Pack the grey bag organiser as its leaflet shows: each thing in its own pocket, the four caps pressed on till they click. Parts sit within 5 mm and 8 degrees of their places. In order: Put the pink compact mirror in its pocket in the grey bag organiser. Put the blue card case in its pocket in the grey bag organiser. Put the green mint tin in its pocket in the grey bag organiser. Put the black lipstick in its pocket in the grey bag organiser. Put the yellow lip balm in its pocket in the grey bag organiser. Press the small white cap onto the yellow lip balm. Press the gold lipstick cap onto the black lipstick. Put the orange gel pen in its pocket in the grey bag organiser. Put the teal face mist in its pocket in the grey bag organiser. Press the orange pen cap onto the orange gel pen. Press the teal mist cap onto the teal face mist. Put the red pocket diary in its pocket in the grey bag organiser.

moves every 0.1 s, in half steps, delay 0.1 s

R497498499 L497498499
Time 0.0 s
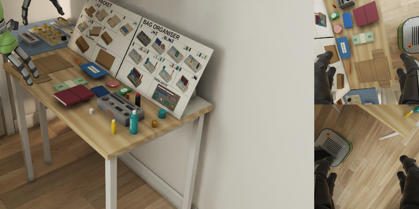C532 R401645510507599515596497473126t518426647i518574647m482574647r482426647e327615513 L395645634523597492412517456126t518574647i518426647m482426647r482574647e316617612

B502498500
B509491500
B518482500
B526473500
B533466500
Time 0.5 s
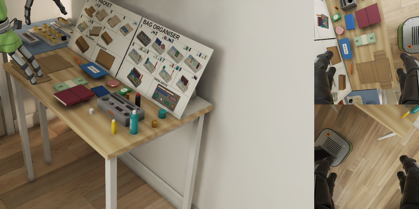C532 R406644509508599515596496473126t518426647i518574647m482574647r482426647e332615512 L400644633524597491412518456126t518574647i518426647m482426647r482574647e321616611

B540459499
B544455499
B547453500
B547453500
B546454500
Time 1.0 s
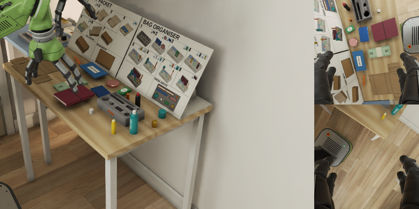C532 R439646502507599515596497473126t518426647i518574647m482574647r482426647e361615506 L433645626523597492412517456126t518574647i518426647m482426647r482574647e350616605

R494498501 B543456499
L494498501 B539461500
B532467500
B525475500
B516483499
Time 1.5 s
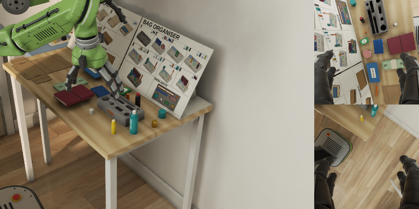C532 R467646496507599515596497473126t518426647i518574647m482574647r482426647e390615500 L461645620523597492412517456126t518574647i518426647m482426647r482574647e379617599

B507493500
hold
hold
hold
hold
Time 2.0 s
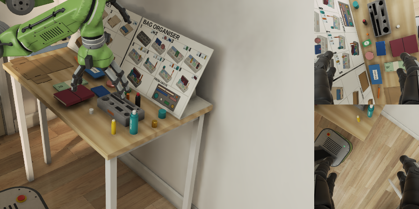C532 R469645496508599515596497473126t518426647i518574647m482574647r482426647e396615499 L463645620523597492412517456126t518574647i518426647m482426647r482574647e385617598

hold
hold
hold
hold
hold
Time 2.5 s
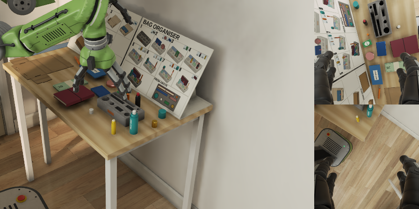C532 R471646496507599515596497473126t518426647i518574647m482574647r482426647e396615499 L465645620523597492412517456126t518574647i518426647m482426647r482574647e385616598

hold
R498500501 L498500501
R500508500e502510499 L500508500e503508501
R500520500e502520499 L500520500e501520502
R497530499e500530500 L497530499e500532500
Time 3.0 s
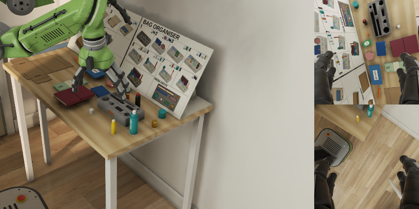C532 R470647496507599515596497473126t518426647i518574647m482574647r482426647e396616499 L464646620523597491412517456126t518574647i518426647m482426647r482574647e385617598

R497538499e500540500 L497538499e500538500
R497548499e500548500 L496548500e500544500
R498554501e500554500 L498552501e498548501
R496552502e500552500 L498552501e500548500
R497544499e502548499 L498546501e500546500
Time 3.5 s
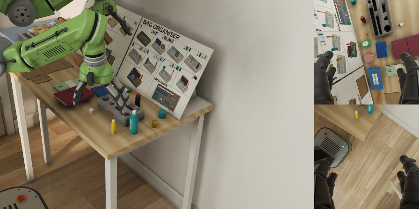C532 R470659496507599515596497473126t518426647i518574647m482574647r482426647e396627499 L464658620523597492412517456126t518574647i518426647m482426647r482574647e385627598

R497544499e502546499 L497546499e500546500
R497546499e502546499 L497544499e500546500
R498546501e502546499 L497544499e500546500
R498544501e502546499 L497542499e501546502
R498544501e502546499 L498544501e503546501
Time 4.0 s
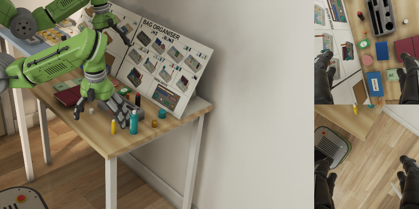C532 R470671496507599515596497473126t518426647i518574647m482574647r482426647e396639499 L464671620523597492412517456126t518574647i518426647m482426647r482574647e385640598

R497544499e502546499 L498544501e503546501
R497542499e502544499 L498542501e501544502
R497542499e502542499 L497540499e500544500
R498544501e502544499 L497542499e500544500
R498544501e502546499 L497544499e500544500
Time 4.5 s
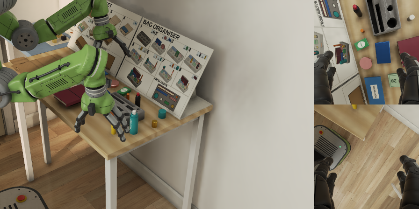C532 R470683496507599515596497473126t518426647i518574647m482574647r482426647e396651499 L464682620523597492412517456126t518574647i518426647m482426647r482574647e385652598

R497540499e502544499 L498544501e501544502
R497542499e502544499 L498542501e501544502
R498544501e502544499 L498542501e501544502
R498538501e502540499 L497538499e503542501
R497528499e502532499 L497528499e505538502
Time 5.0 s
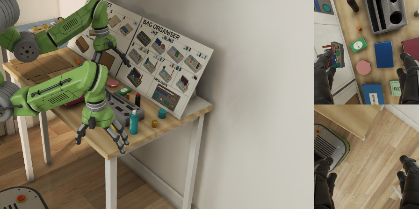C532 R470694496507599515596497473126t518426647i518574647m482574647r482426647e396663499 L464694620523597491412517456126t518574647i518426647m482426647r482574647e385663598

R497518499e502520499 L497516499e503524501
hold
hold
hold
hold
R498498501499492498500 L498502501502508499500t500499500i500501500m500501500r500499500
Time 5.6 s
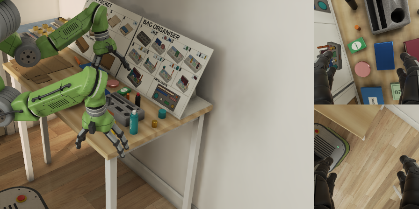C532 R470698496507599515596497473126t518426647i518574647m482574647r482426647e396667499 L464697620523597492412517456126t518574647i518426647m482426647r482574647e385669598

R498498501500500500500t500506500i500494500m500494500r500506500 L498498501500500500500t500494500i500506500m500506500r500494500
Rt500512500i500489500m500489500r500511500 Lt500488500i500512500m500512500r500488500
Rt500511500i500489500m500489500r500511500 Lt500489500i500511500m500511500r500489500
Rt500509499i500489499m500490499r500511499 L497500499t500491500i500511500m500511500r500489500
Rt500506500i500489500m500489500r500511500 Lt500494500i500511500m500511500r500489500
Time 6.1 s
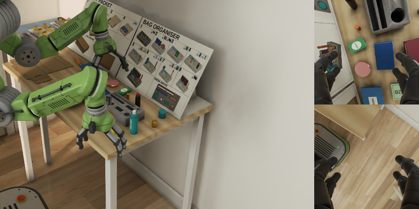C532 R470698496507599515596497473110t518437647i518563647m482563647r482437647e396667499 L464697620523597492412517456110t518563647i518437647m482437647r482563647e385668598

R497500499t500505500i500489500m500489500r500511500 Lt500495500i500511500m500511500r500489500
Rt500505500i500488500m500488500r500512500 Lt500495500i500511500m500511500r500489500
Rt500507500i500489500m500489500r500511500 Lt500493500i500511500m500511500r500489500
Rt500508500i500489500m500489500r500511500 Lt500492500i500511500m500511500r500489500
Rt500509500i500488500m500488500r500512500 Lt500492500i500505500m500505500r500495500
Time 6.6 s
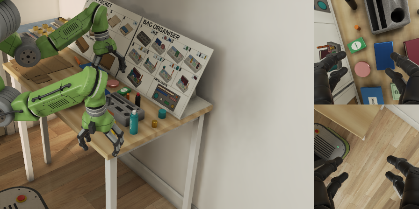C532 R470698496507599515596497473083t518447647i518546647m482547647r482454647e396667499 L464697620523597492412517456084t518553647i518453647m482453647r482547647e385668598

Rt500509500i500488500m500488500r500512500 Lt500492500i500504500m500504500r500496500
Rt500509500i500488500m500488500r500512500 Lt500496500i500501500m500501500r500499500
Rt500508500i500488500m500488500r500512500 Lt500497500i500512499m500512499r500488499
Rt500511500i500487500m500488500r500513500 Li500501500m500501500r500499500
Rt500512500i500494500m500494500r500506500 Lt500497500i500503500m500503500r500497500
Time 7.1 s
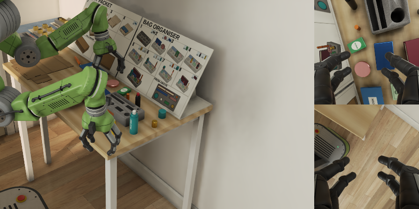C532 R470698496507599515596497473052t518461647i518529647m482529647r482471647e396667499 L464697620523597492412517456066t518543647i518462647m482462647r482538647e385668598

Rt500512500i500494500m500494500r500506500 Lt500497500i500495500m500495500r500505500
Rt500512500 Li500497500m500497500r500503500
Rt500506498i500488497m500489497r500512497
Rt500502500i500499500m500499500r500501500
R502498499t500502500 L497498499502504499500
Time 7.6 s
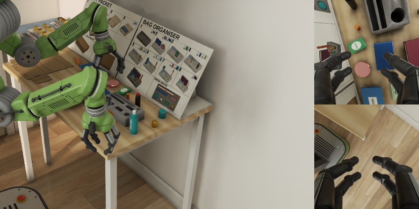C532 R470698496507599515596497473023t518478646i518518646m482518646r482482646e396667499 L464697620523597492412517456063t518540647i518461647m482461647r482539647e385668598

R528500495 L497498499509540496500
R558502488500498500500e554490490 L498498501518582492500e500500500
R581496485499486498500i500501500r500499500e572474486 L500500500525604492500e501502502
R586490483498468494500e574462486 L500500500527608491500e503502501
R562490487494436487500 L499500498527610491500
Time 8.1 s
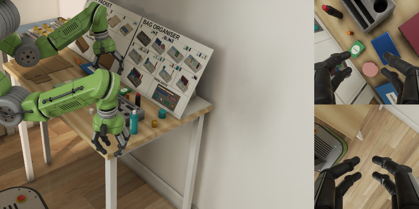C532 R481698494506599515597497477023t518480646i518519647m482519647r482481647e406665497 L464697620523597492403524504063t518540647i518461647m482461647r482539647e385669598

R524494494493408483500 L498498501527610491500
R500496500491392480500 L496496500527610491500
R496496502491386480500 L496498500526610489500
R496498502492386482500 L496500500526610489500
R497498499492386482500 L498500501527610491500
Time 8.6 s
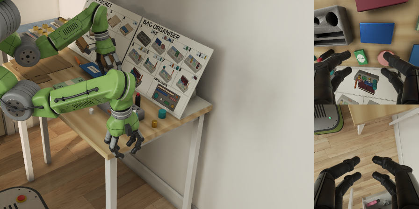C532 R489697492507599515583486554023t518480646i518519647m482520647r482481647e412659496 L464697620523597492454519587063t518540647i518461647m482461647r482539647e385668598

R499500498492388482500 L498498501527610491500
R500498500490388482500 L499498503525606492500
R498498501490386482500 L494498518519572503500
R496498502490386482500e500496500 L490498537513532514500
R497498499492386482500e502506499 L486516563511510521500
